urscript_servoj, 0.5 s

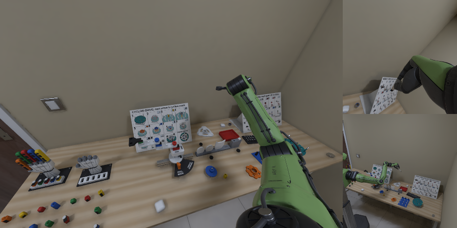R joints 36 62 96 -87 40, 512 -645 425, 18 -58 -80, 43 -68 59, 2, tips 17 35 125, 16 59 126, 7 45 63, -10 44 55. Torso joints 719. Base. Head -25 35. Camera 132 -38 692, 74 -35 -58, -42 -91 0
servoj([0.6340, 1.0823, 1.6813, -1.5221, 0.6984])
rq_move(250)
set_thumb([0.017, 0.035, 0.125])
set_index([0.016, 0.059, 0.126])
set_middle([0.007, 0.045, 0.063])
set_ring([-0.010, 0.044, 0.055])
set_torso([0.719])
set_base([0.000, 0.000, 0.0000])
set_head([-0.4372, 0.6119])

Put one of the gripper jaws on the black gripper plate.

servoj([0.6352, 1.0801, 1.6825, -1.5240, 0.6969])
rq_move(254)
set_thumb([0.017, 0.046, 0.121])
set_index([0.018, 0.048, 0.122])
set_base([-0.089, -0.006, 0.1314])
